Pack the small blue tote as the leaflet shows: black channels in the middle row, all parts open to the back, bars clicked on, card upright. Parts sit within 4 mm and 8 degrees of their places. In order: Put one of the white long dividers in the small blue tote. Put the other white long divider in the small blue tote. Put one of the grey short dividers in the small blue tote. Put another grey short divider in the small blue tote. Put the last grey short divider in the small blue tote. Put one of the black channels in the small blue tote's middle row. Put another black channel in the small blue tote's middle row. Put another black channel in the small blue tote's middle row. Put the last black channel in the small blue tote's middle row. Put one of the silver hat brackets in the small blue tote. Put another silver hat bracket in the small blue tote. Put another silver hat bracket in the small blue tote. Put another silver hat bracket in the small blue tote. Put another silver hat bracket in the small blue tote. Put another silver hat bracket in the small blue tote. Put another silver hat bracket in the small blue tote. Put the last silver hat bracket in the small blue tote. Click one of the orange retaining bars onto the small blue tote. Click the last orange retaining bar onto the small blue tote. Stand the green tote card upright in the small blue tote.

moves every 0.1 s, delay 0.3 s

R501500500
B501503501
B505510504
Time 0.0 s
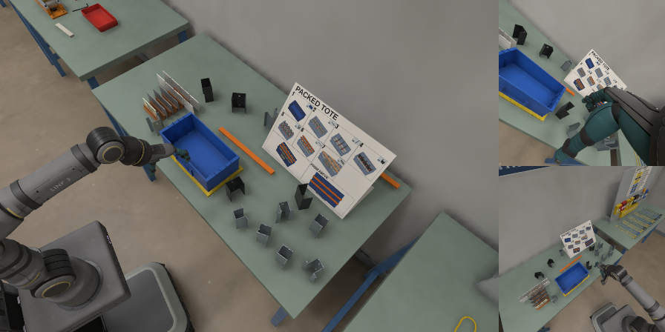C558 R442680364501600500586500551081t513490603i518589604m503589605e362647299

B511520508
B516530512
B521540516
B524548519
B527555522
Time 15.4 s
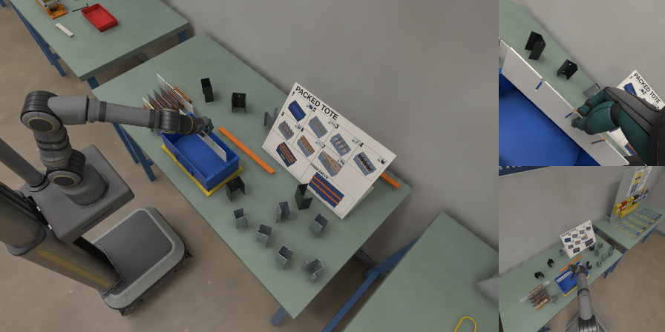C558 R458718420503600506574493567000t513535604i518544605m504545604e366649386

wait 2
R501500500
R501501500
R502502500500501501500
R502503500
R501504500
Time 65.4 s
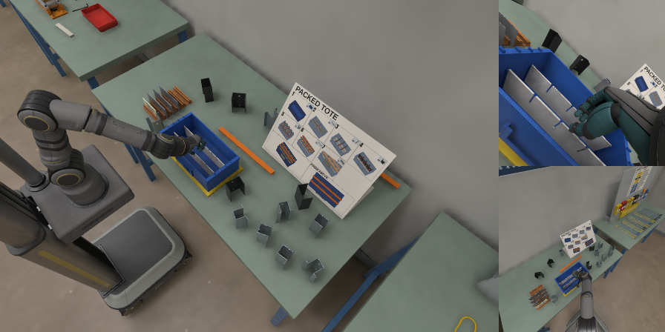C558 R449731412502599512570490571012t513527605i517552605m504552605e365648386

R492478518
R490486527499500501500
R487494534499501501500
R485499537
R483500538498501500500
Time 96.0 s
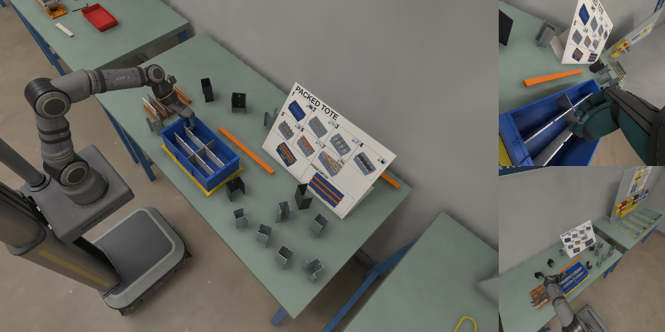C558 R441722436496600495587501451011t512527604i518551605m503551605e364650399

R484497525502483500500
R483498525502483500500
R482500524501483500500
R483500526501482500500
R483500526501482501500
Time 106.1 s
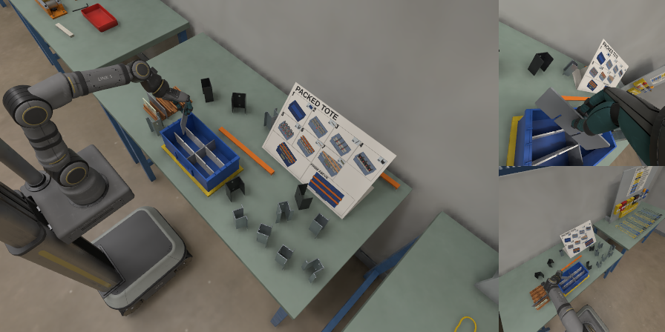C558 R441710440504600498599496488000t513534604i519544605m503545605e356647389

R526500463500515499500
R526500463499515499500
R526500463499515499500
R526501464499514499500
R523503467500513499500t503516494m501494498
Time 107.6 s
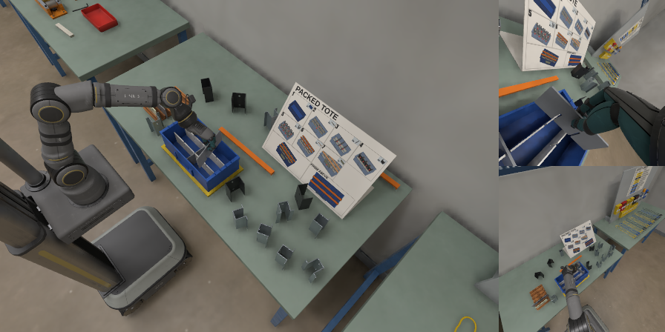C558 R463717407505600496584494446000t513534604i519544605m504545605e367650394

hold
hold
R500500501
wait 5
R500500499499500501500
R499500499498500502500t503516493i498490496m500494496
R499501499497501503500
R499502499
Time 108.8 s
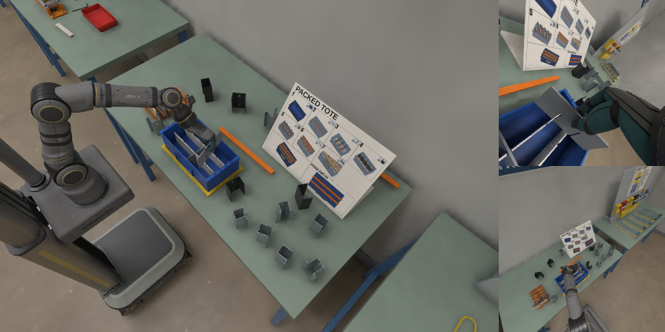C558 R463718407505600496584494446000t513534604i519544605m504545605e367650394

R500504500
R500505500
R500505500
R500505500500501500500
R501505499500502500500
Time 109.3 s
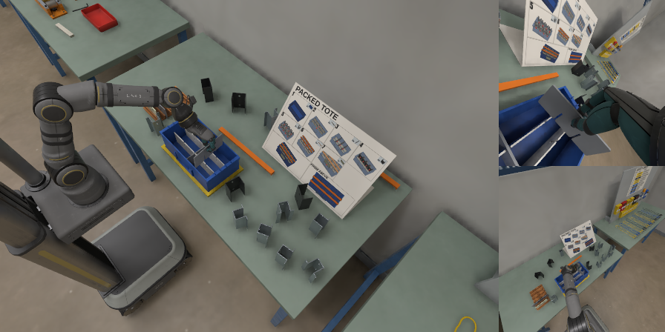C558 R463719407502600493583494445000t514535604i517545606m504544604e368650395

R501505500500503500500
R501504500500504500500
R500503500500505500500
R500504500500506500500
R500505500500507500500
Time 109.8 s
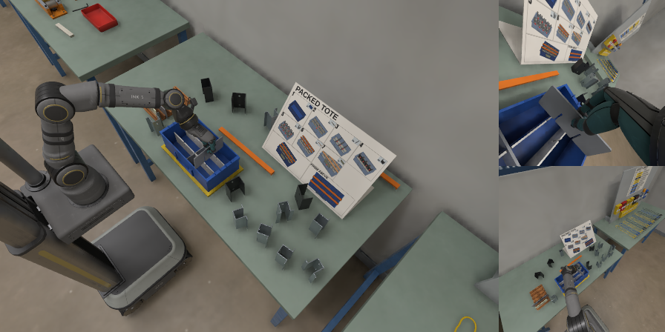C558 R463721407502600493582494443000t514535604i517545606m504544604e369651396

R501505500500507500500
R501505500500506500500
R501505500500506500500
R501505500500506500500
R500505500500506500500t501515493m499496498
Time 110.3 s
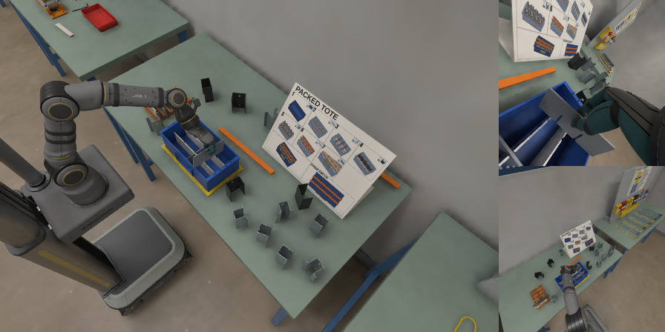C558 R463723407501600493576494435000t514535604i517545605m504544604e371652398

R500504500500506500500
R500504500500506500500
R501504500500506500500
R501503500500505500500
R501502500501504500500
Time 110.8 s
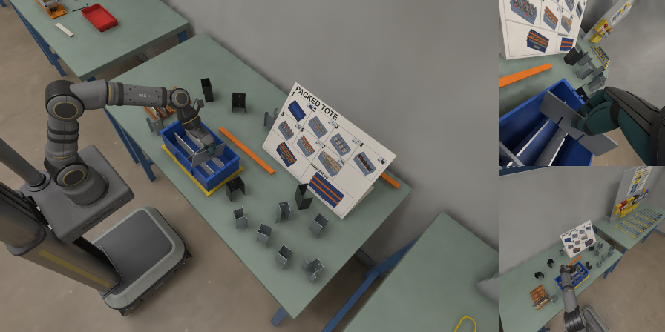C558 R463725407501600493570494429000t513534604i517545605m503544604e373653400

R501502500
hold
hold
hold
R500499500
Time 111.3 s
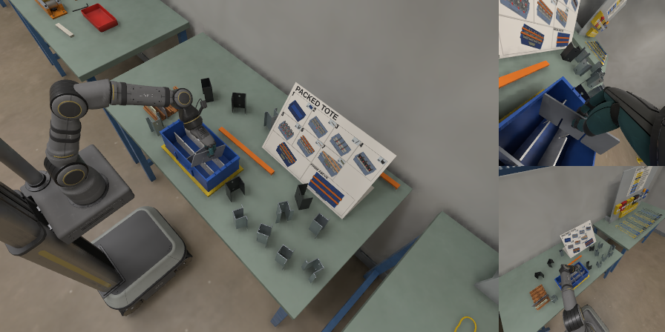C558 R463726407500600493566495425000t513534604i517545605m503545604e374654402

R500498500
R500495500
R500493500
R499492500
R499492500501500499500
R499493500502499498500
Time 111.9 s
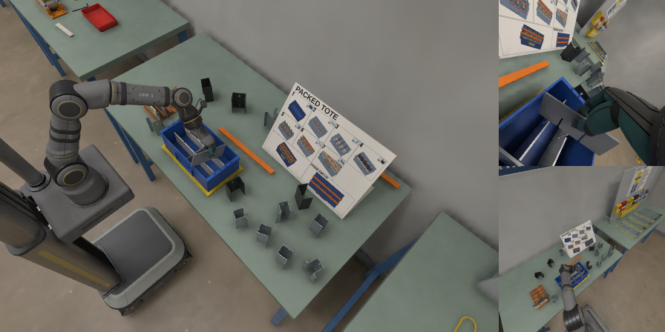C558 R463725407500600493565495425000t513535604i517545605m503545604e374654402

R499494500503498497500
R500494500504498496500
R500494499504498495500
R500493499505497495500t501514494i499489495m501495498
R500493498505497496500
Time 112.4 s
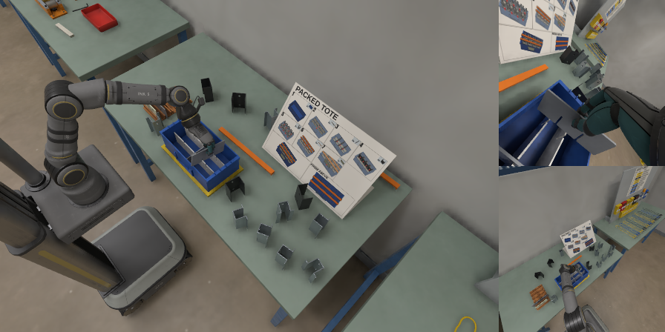C558 R463722407502600495566495425000t513535604i517545605m503545604e372653400

R501493498505497496500
R501494499504497496500
R500494499504497495500
R500493500505497495500
R500494500505498496500
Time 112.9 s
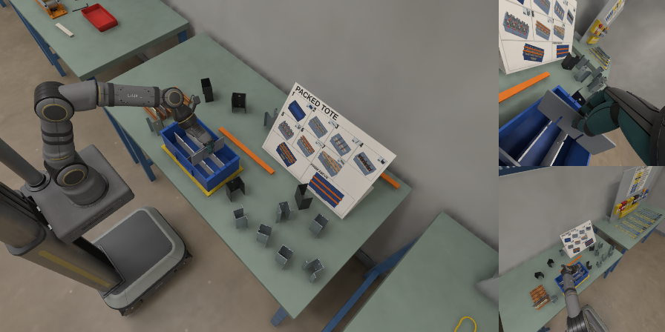C558 R463719407510599503569496428000t512534604i516545605m503545604e368651396

R500495500504498497500
R500497500502499498500
R500497500502499498500
hold
hold
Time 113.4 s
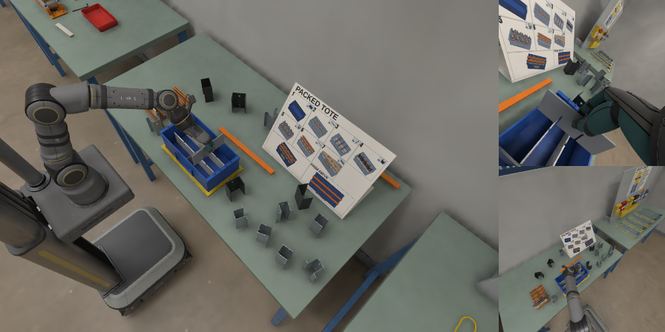C558 R463717407516598510571496430000t512534604i516545605m503545604e365649393

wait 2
R501500499500499500500
R500500499499498500500
R500500499499497500500
R500500500499496500500
R501500501500494500500
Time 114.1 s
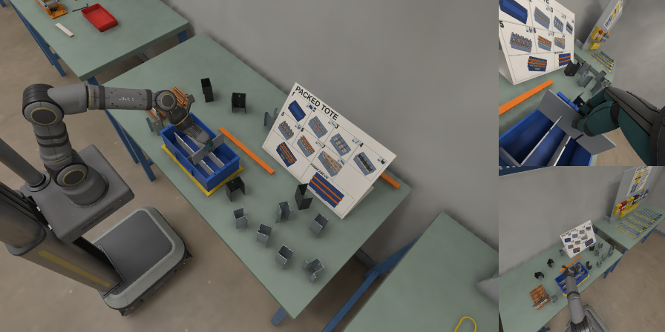C558 R463716407517598511572496431000t512534604i516545605m503545604e364649392

R501501500500493500500
R501501500499492499500
R501502499499492499500
R501502500499492499500
R500501499499493500500
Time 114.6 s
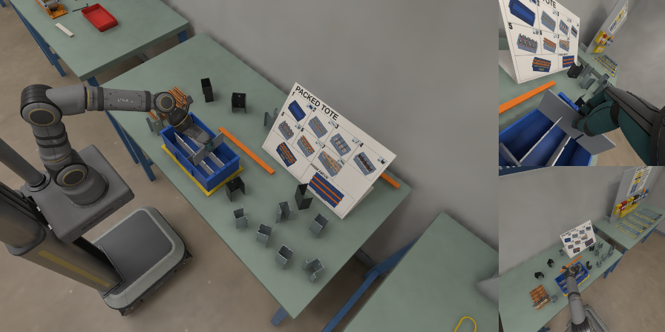C558 R463716407516598512577495436000t512534604i516545605m503545604e363648391

R500501500499493500500
R501500500499492500500
R501501500499492500500
R501501500499492500500
R501501499499493500500
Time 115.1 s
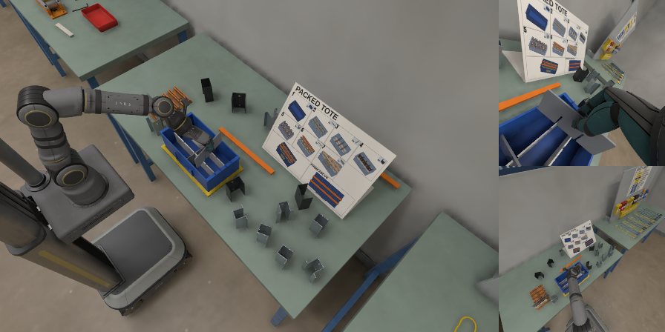C558 R463717407516598512584493445000t512534604i516545605m503545604e362648389

R501501499500493499500
R501502499500494499500t500514494i501489495
R500503499500495500500
R500504500
R500505500i498492497
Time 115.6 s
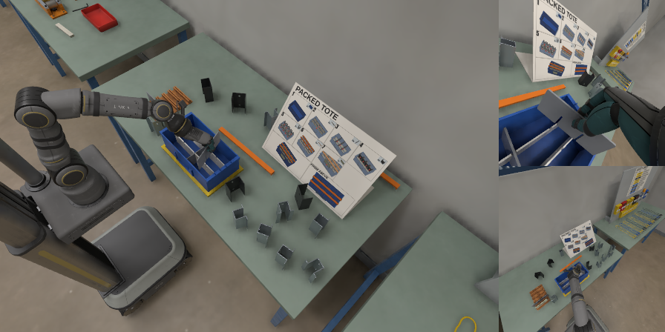C558 R463718407515598512589492456000t512534604i516545605m503545604e361648388

R500506500
R500506500
R501506500
R501506500t502514495i500490496
R501506500
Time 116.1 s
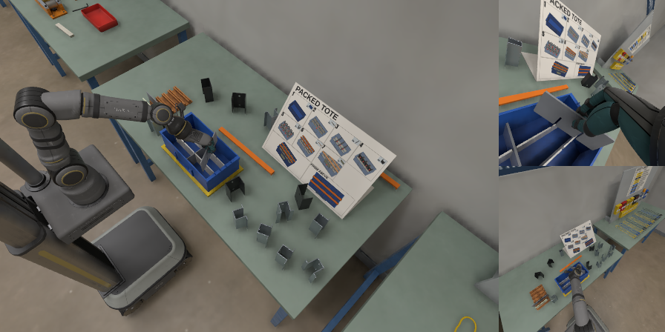C558 R463719406514598513591492460000t512534604i518544605m504545605e361648388

R501505500
R500503501i498492496
R500502501
hold
hold
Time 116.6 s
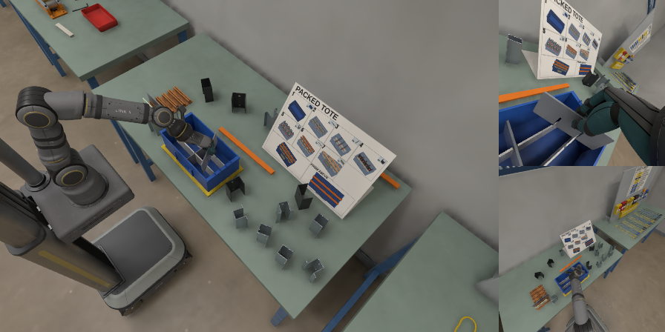C558 R463722406514598513591492460000t512534604i519544605m504545605e362648389

Ri499490496
hold
hold
hold
R501500500499501500500
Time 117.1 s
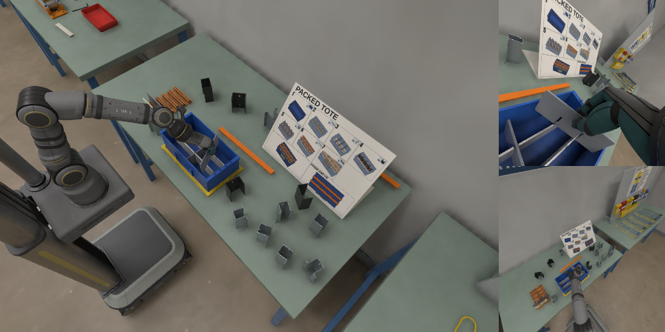C558 R463723407514598513591492460000t512534604i517545605m504545605e362648389

R501500500499503500500
R500501501499505500500
R500501501500506500500
R500502501500507500500
R501502500500508500500
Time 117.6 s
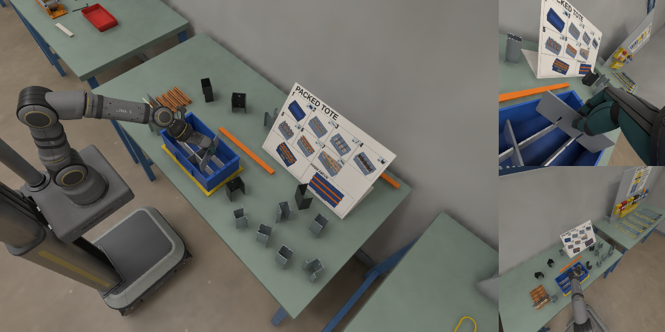C558 R463723407514598512591492459000t512534604i517545605m504545605e362648389

R501503500499509500500
R501502500499508500500
R501502501499508500500
R501502500499508500500
R501502501500508500500
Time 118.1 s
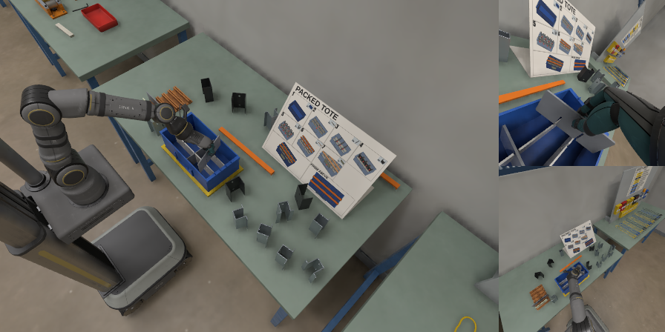C558 R463724407516598510586491449000t512534604i517545605m504545605e364649391

R501502501500508500500
R500502501500508500500
R500502500499509500500
R500501500499509500500
R500501500499508500500
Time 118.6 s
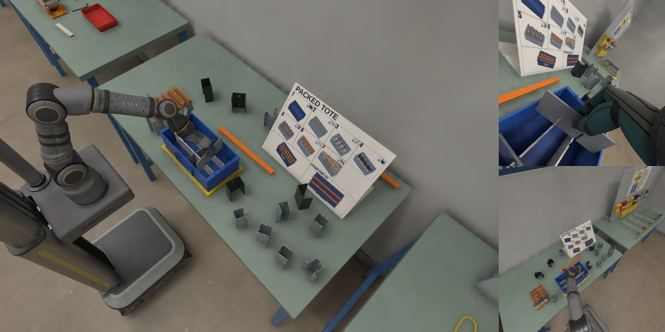C558 R463725407517598507579491439000t512534604i517545605m504545605e365649393

R500502501500508500500
R501503501500508500500
R501503501500507500500
R501503501500506500500
hold
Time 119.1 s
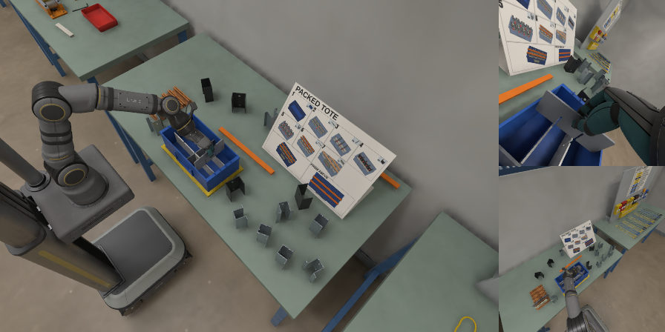C558 R463725407518598504570490429000t512534604i517545605m504545605e367650396

R500501500500502500500
hold
hold
hold
hold
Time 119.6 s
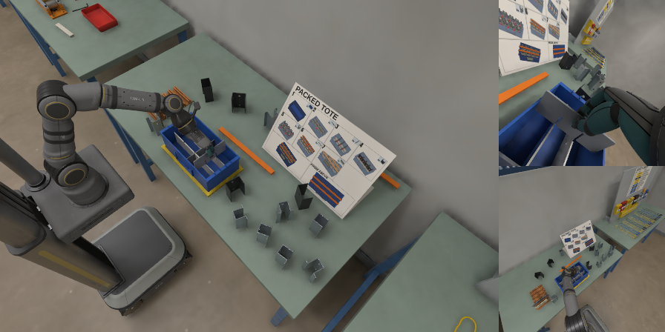C558 R463726407518598503564490424000t512534604i517545605m504545605e369651398

hold
R500501500
R500502499
R500503499
R500504499
R501505500
R501506499
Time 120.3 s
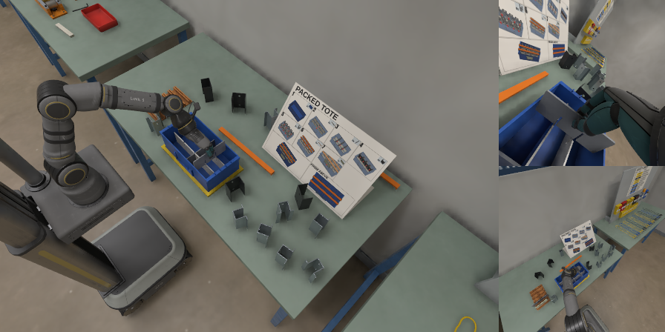C558 R463727407518598502564490424000t512534604i517545605m504545605e369651398

R502506499
R501505499
R501505499
R500506499
R500507500
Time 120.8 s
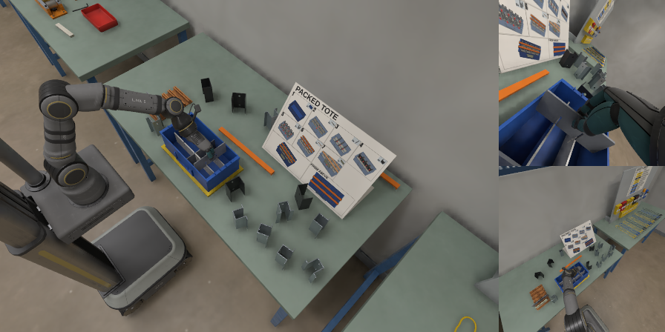C558 R463729407518598502564490424000t512534604i517545605m504545605e370652399

R500506500501500500500
R500506500
R500505499
R500505500
R500504500
